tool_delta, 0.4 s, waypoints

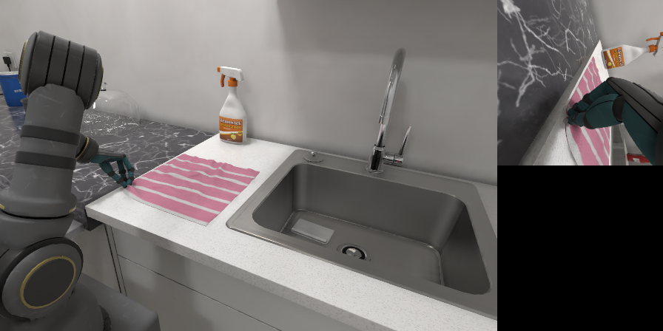R -321 388 685, 41 90 -13, 47 -9 88, 0, tips 12 34 105, 19 42 105, 4 43 106. Camera 1313, 1 43 90, 100 -2 0

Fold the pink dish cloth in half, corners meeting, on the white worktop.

R482502485501509499500t503522490i497486494m500492496
